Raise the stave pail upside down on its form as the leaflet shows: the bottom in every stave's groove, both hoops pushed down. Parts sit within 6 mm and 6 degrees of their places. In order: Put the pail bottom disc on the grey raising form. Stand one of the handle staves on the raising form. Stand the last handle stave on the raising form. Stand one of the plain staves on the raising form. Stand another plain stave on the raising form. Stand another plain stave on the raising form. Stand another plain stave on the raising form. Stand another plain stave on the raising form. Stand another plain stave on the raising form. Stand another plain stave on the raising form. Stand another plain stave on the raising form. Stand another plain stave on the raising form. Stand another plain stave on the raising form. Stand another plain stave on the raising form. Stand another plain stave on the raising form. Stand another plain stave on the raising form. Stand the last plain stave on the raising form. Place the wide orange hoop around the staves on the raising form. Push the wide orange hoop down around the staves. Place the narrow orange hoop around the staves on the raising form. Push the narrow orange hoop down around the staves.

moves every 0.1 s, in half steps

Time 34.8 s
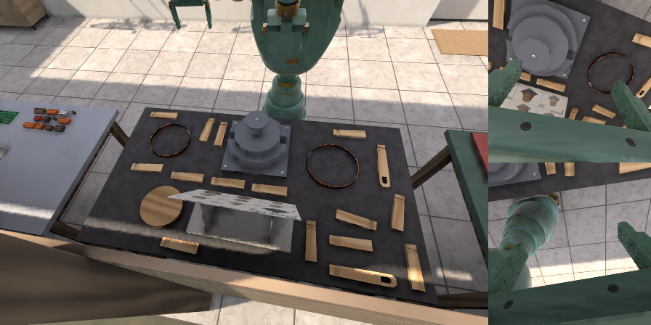C558 R445619478499600500400499508110e441547549 L526623436500600500600500492110e596568455

hold
R500504500 L500504500
R500514500e499514498 L500514500e499512498
R500526500e499530498 L500528500e500526496
R500538500e499542498 L500540500e501538493
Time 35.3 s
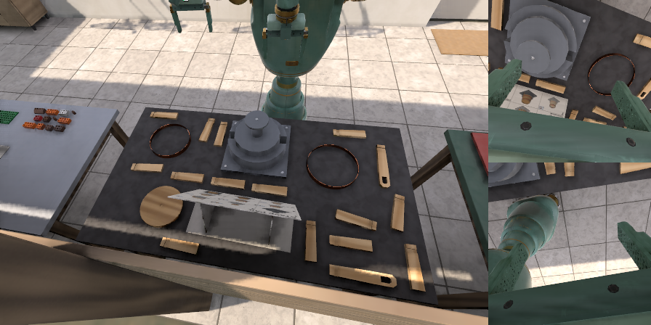C558 R445623478499600500400499508110e440550549 L526628436500600500600500493110e596571454

R501548497e497546497 L501548497e502542490
R502552499e498546495 L502552499e503546488
R500546500e500544496 L500546500e501542488
R500538500500500500500e502542499 L500538500e500538491
R501540502e502542499 L501538502e502540490
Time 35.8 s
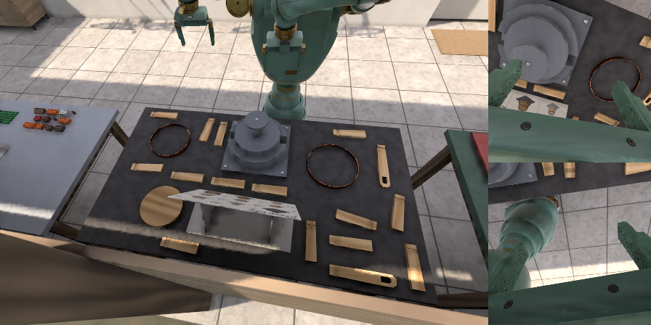C558 R445636477499600500400499508110e440563548 L526641436500600500600500492110e597583451

R501540502e502542499 L501540502502500499500e501540488
R500536500e504540498 L502538499e502538490
R500534500e506540499 L500536500e502536490
R501538502e504540500 L501536502e504538489
R501538502e504540500 L501536502e503538488
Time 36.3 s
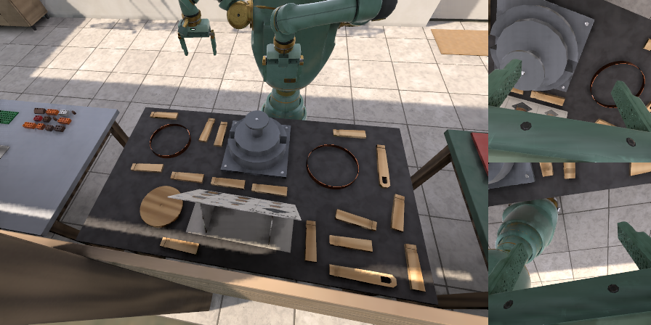C558 R445647477499600500400499508110e441574548 L526651436500600501600500492110e597593448

R501538502e500544500 L500536500e504536489
R501536502e496548502 L501536502e504536489
R501532502e497550503 L501532502498500501500e504534489
R501524502e502548505 L501522502e503530492
R502510504e502528505 L502508504
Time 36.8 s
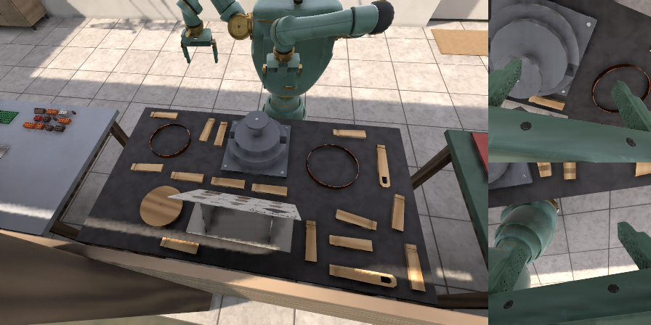C558 R445655477499600500400499508110e441587549 L526659436499600500600501493110e598603445

hold
hold
hold
hold
hold
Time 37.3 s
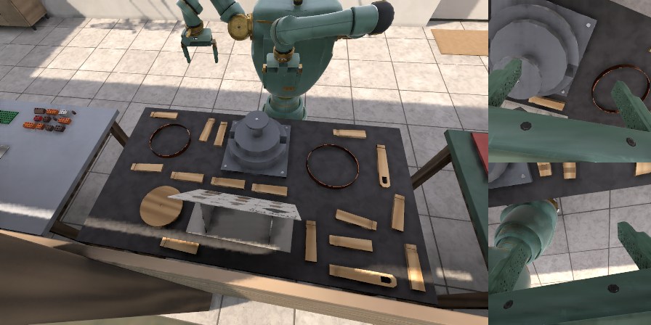C558 R445655478499600500400499508110e441588550 L526659436499600500600501493110e598603445

B500498501
B499495503
R498500501 L498500501 B499490505
B498485507
B497481510
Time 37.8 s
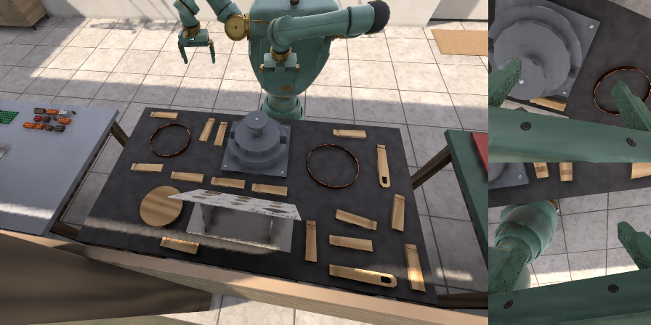C558 R441655477499600500400499506110e437588549 L523659437499600500600501494110e595603447

B497477513
B497472514
B497469516
B496465518
B495462520
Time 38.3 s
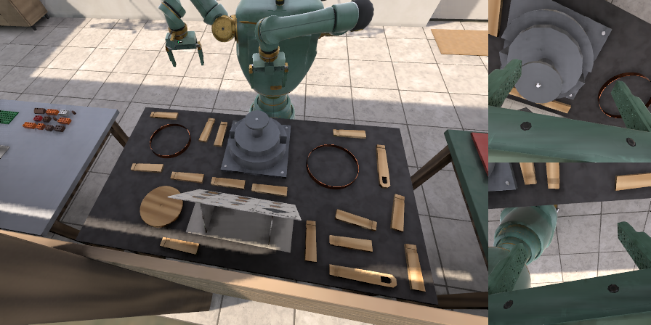C558 R429655473499600500400499500110e421588545 L512659439499600500600501500110e585603452

B495459522
B495456523
B495454523
B495452524
B495451525
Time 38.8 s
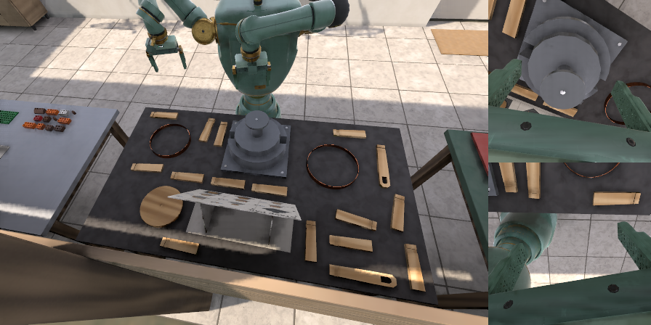C558 R410655467499600500400499491110e397588538 L497659440499600500600501509110e568603460

B495450526
B494449527
B494449527
B495450526
B495450525
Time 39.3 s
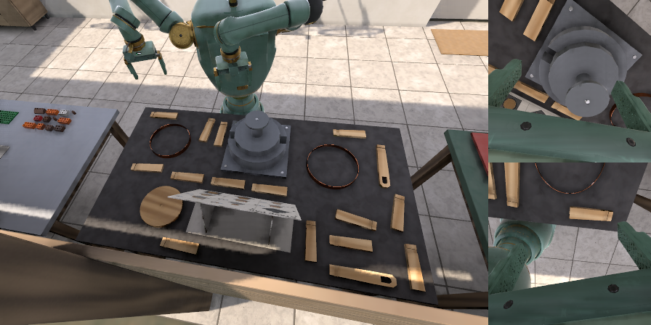C558 R390655458499600500402499481110e370588527 L479659440499600500598501519110e548603467

B494452525
B494453524
B495455523
B496458522
B496460521
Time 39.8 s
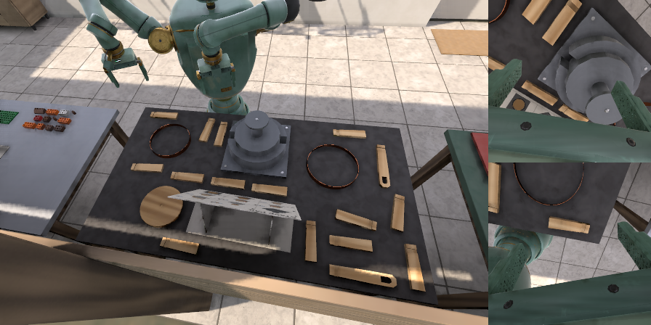C558 R374655448499600500404499473110e347588515 L464659438500600500596501528110e530603471

B496464519
B496467517
B496470515
B497474513
B497479511
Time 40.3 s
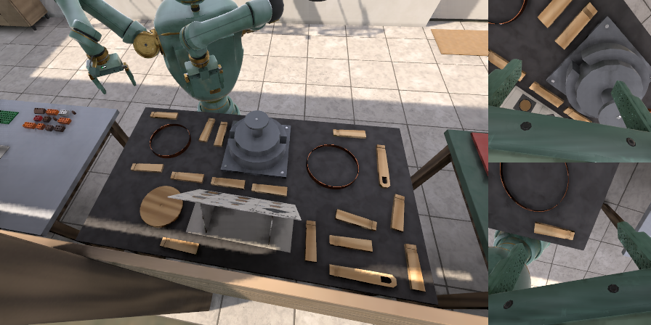C558 R363655441499600500406499467110e331588506 L453659436500600500594500533110e517603473

B498484509
B499488506
B499492504
L500500500
hold
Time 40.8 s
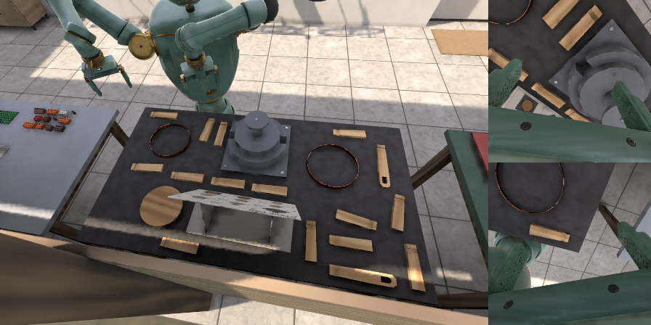C558 R360655439499600500406499465110e326588502 L451659435500600500594500535110e513603473

hold
hold
hold
hold
hold
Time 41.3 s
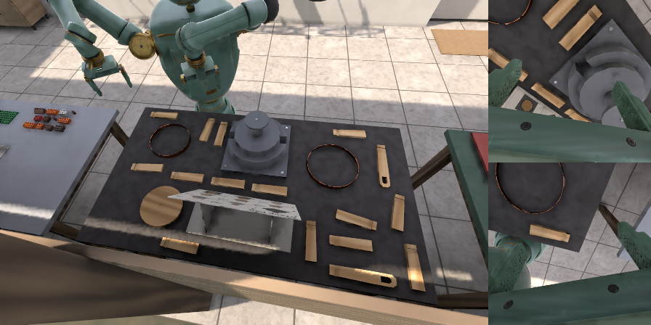C558 R360655439499600500406499465110e326588503 L451659435500600500594501535110e513603473

R501514487498494505473e486512474
R499532468496484511500e470528443 L500500500501500502500
R490550445491470519500e458546418 L497500499501500506500
R483560429485460529500e464552406 L497500499501500508500
R479566420479454531500 L498498501501500513500
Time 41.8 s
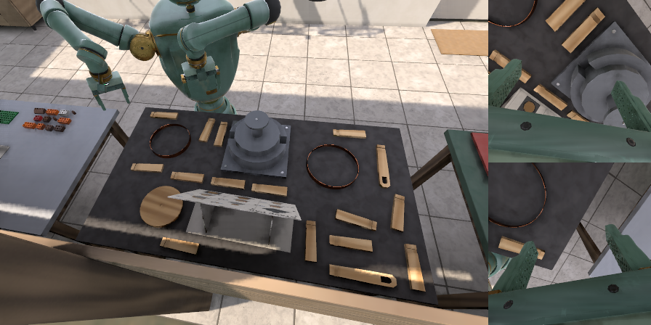C558 R358667426483598489419480445083e319596486 L450659435495600500594505535110e514604473

R475568415476454529500 L499498503502498514500
R476566412474454525500 L497498503503498516500
R482566412471454524500 L494498501502500519500
R491566412469454523500e470598452 L494498501504500523500
R502566411468452521500 L496498502504500524500
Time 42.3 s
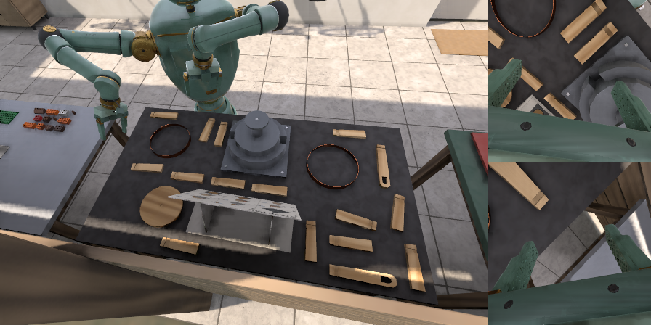C558 R353685402473586457455449426083e312616469 L449659435477597503591521536110e522610473

R516564414466452518500 L496498502503500525500
R528562417463452515500 L495496502502498523500
R541558422461452511500 L495496502503498521500
R553554428461452507500 L496498500503500521500
R565550435460452503500 L496498500504500518500
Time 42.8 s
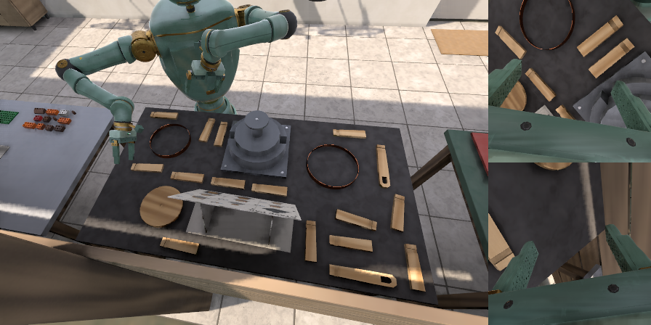C558 R362702380491564424493423436083e310645462 L448658435457590505585538537110e530618473

R573546443459452501500 L498498501502500514500
R575542453460452498500 L496496502501500513500
R575538462461452496500 L497498503501500513500
R567534469464454492500 L499498503501500508500
R560528477466456489500 L500498500501500506500
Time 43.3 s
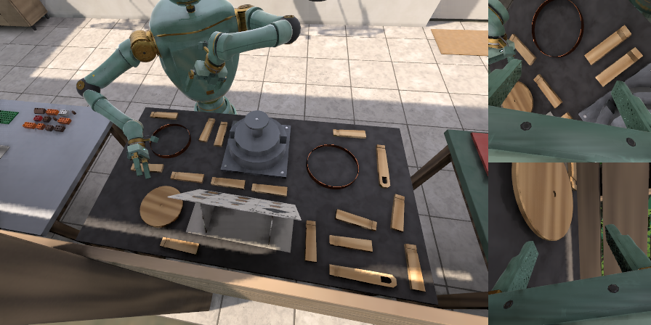C558 R381713369528534410511406468083e314669463 L448658436449586506580546538110e534623473

R540522486474466492500 L498498501
R520518495485480496500 L499500503501500502500
R508510499492490497500 L499498503501500502500
hold
L500500500
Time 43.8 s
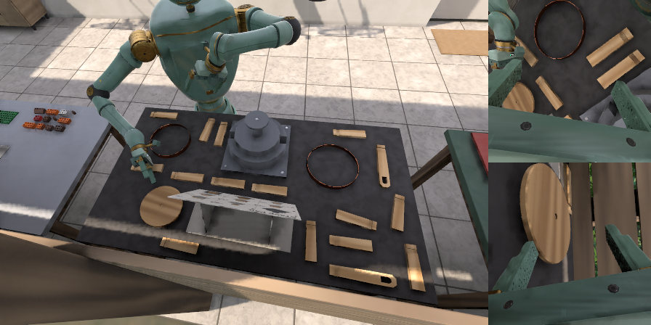C558 R385717368541524412511403479083e317680467 L447658436447584506579547538110e534624473

hold
R498500501
R499514498
R500526496
R501526493502500499500
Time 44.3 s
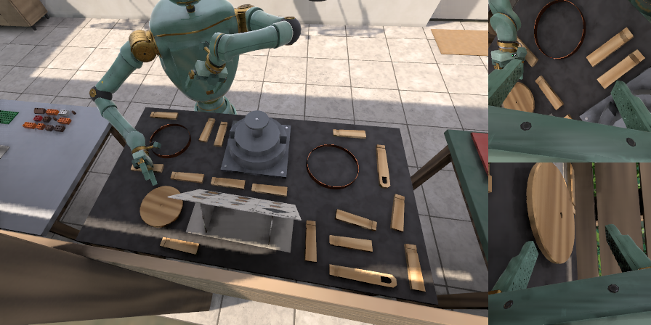C558 R385721367541524412511403478083e319683468 L447658435447585506579547538110e534624473

R504520489
R509512485
R510508482
R509502481
R510500482
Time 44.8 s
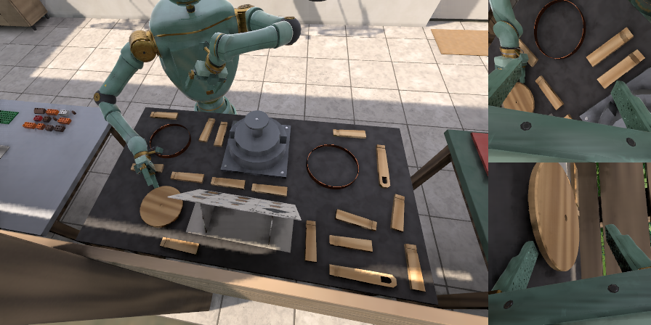C558 R388723362542525412511403478083e323687465 L447658435447585506579547538110e534624473

R506498484
R504500489
R503498492
hold
hold
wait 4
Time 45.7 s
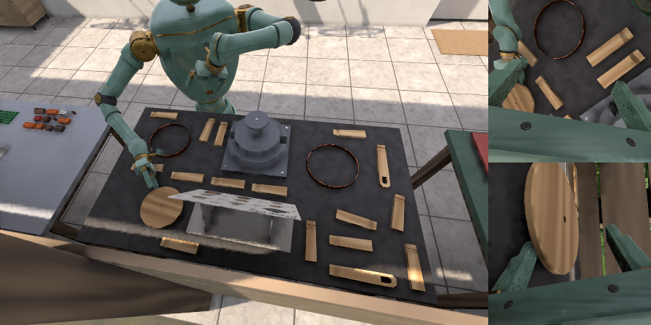C558 R389723360542525413511403478083e324687463 L447658435447585506579547538110e534624473

hold
hold
R501498502500502500460
R501498502500502500460
R500498500498500501460
R498498501498500501460
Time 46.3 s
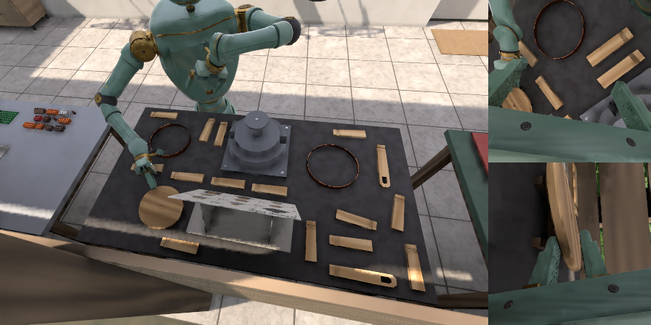C558 R389723360541525412511403478013e324687463 L447658435447585506579547538110e534624473

R499498503500500500474
R501498502
R501490502
R501474502
R497450503499496498500 L501498502
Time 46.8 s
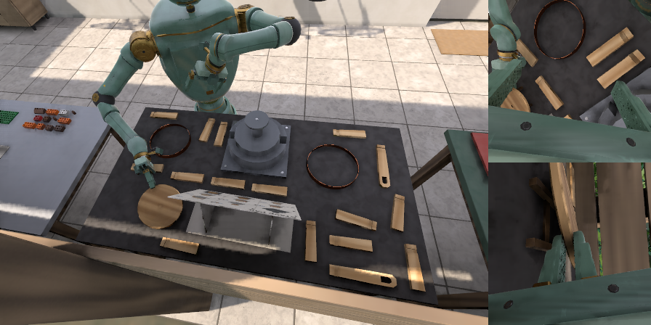C558 R389720360541525412511403477012e323685462 L447658435447585506579547538110e534625473

R494428507498492495500
R490412516496488491500 L503500503
R489404529494484487500 L506502504
R501406546493480485500 L509504505
R521414561493478485500 L509504505
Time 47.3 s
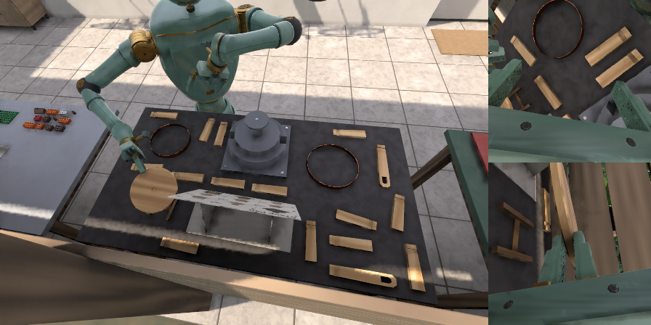C558 R388696368555518419504402482012e313670465 L449659436447584506579547538110e535625474

R541428567494480487500 L511504504
R560442569493482490500 L511506506
R573454568494482492500 L511506506
R578462566495484494500 L511504506
R583468561495486494500 L511504504
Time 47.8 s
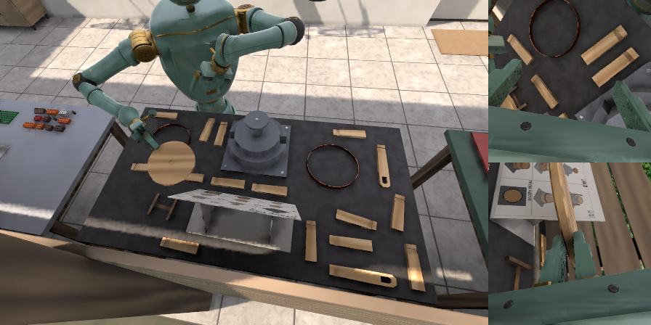C558 R406683385569510428499401486012e310666468 L452660437447584506579547538110e538626476

R586472560496486495500 L509504505
R590476558497486497500 L509504505
R591478555495486498500 L509504505500498500500
R593480555494486496500 L509504505
R594484552496488495500 L508502503
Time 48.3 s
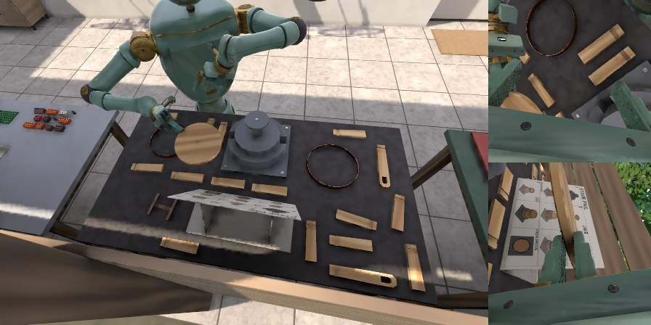C558 R431678400577505436498401490012e318673459 L454662438447584506579547539110e540627477

R596486551497488497500 L506502504
R597486550495486498500 L506502504
R597486548495486498500 L506502504
R596490547495488498500
R596492547495488498500 L503500503
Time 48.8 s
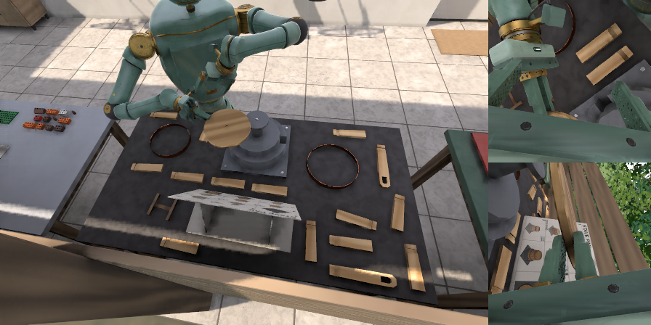C558 R457675413583502445498400493012e339689447 L456662438447585506579547539110e542627478

R596494547496486500500 L503500503
R595498545494486501500e588526471 L503502503
R593502541492484501500
R579506534492484501500 L501500502
R553510524494486501500
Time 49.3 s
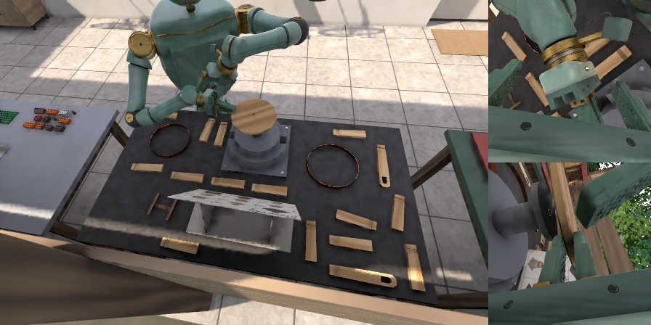C558 R481676424590501457501400499012e362696440 L456663439447585506579547539110e542628478

R526510514496492500500
hold
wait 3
R500498500
hold
L499498503
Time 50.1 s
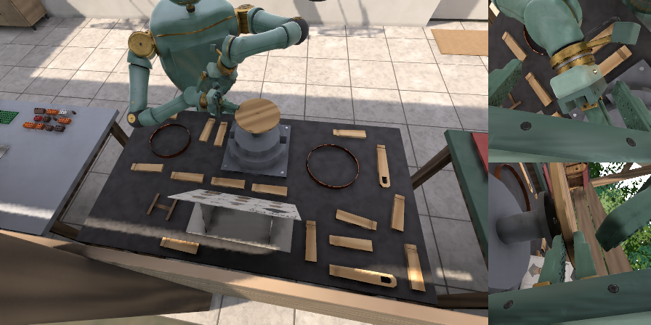C558 R484677424591501459501400500012e364696440 L456663439447585506579547539110e542628478

hold
hold
hold
R496506502501498497500
R495514502
R495516502501500497500
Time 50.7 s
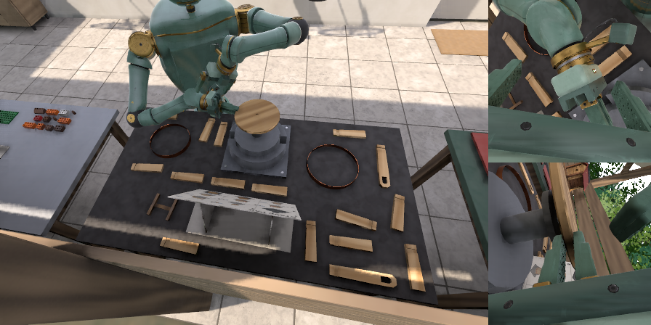C558 R483679425591501460501400500012e363697441 L456662439447585506579547539110e542628478

R497514503
R499510503
R499508503499500498500
R498506501
R500504500
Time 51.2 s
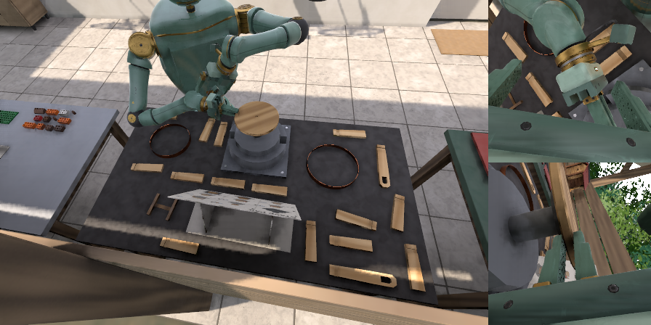C558 R483682425591500460500400499012e362699443 L456662439447585506579547539110e542628478

hold
hold
hold
R499498503500500500514
hold
R500500500
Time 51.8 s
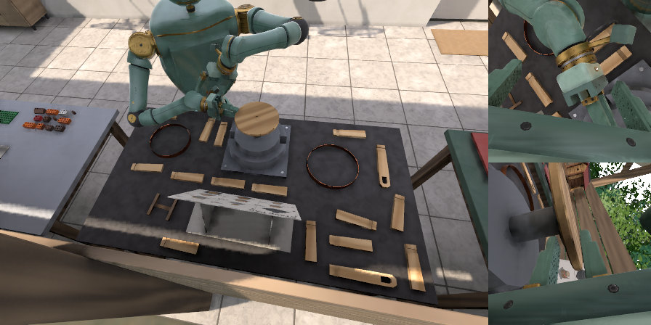C558 R483682425591500459500400499026e362699443 L456662439447585506579547539110e542628478

hold
R487500506
R465498516
R447490518498500501504 L501498502500500500460
R440480508494502505500 L503498501500500500460
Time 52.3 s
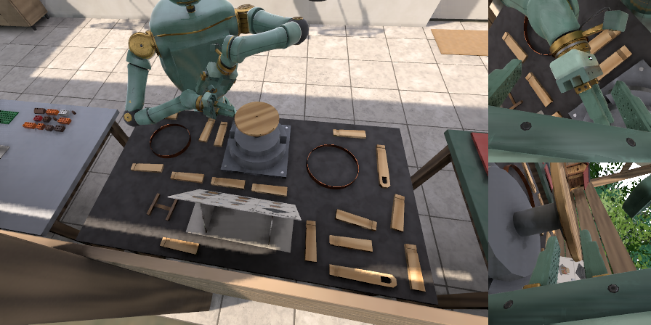C558 R476681427591500459500400500027e355698445 L456662439447584506579547539109e543628478

R444484484490502507500 L504500500500500500460
R451500450486502508500 L504500500500500500460
R460510441486500508500 L504500500500500500462
R471508456490500507500
R482504475 L503498501
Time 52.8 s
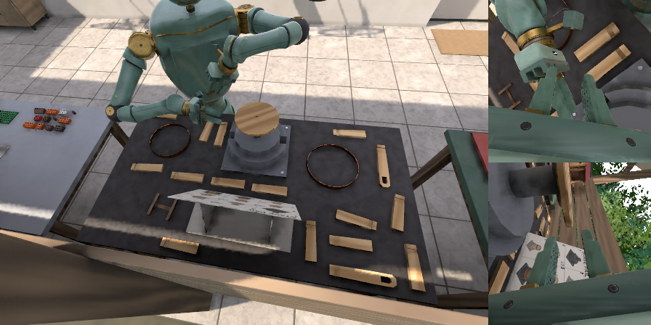C558 R464681417591503458508401510030e342688444 L457663439447584506579547539031e543628479

hold
hold
hold
B501501498
R500500500498500501500 B503506493
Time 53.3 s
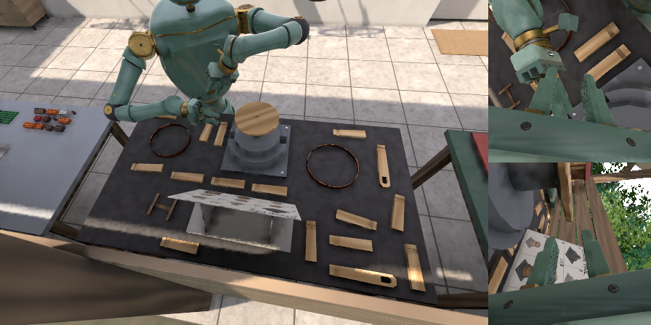C558 R463681416591503458508401511030e341687444 L458662439447584506579547539031e543628479

R500500500 B507512487
B511518480
B514523472
B517528466
B521533460
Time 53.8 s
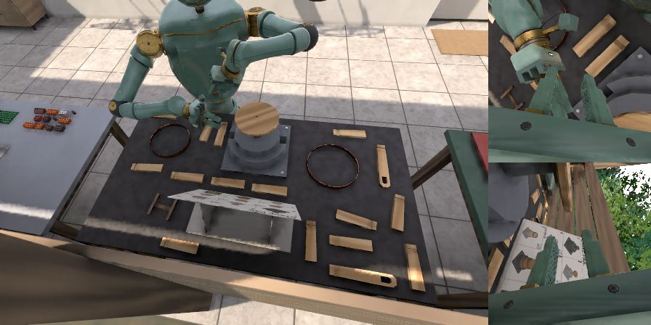C558 R464681410586503449509401511030e345687449 L461662433448585511583547531031e550628467

B523537456
B525540453
B526542450
B527543449
B527543449
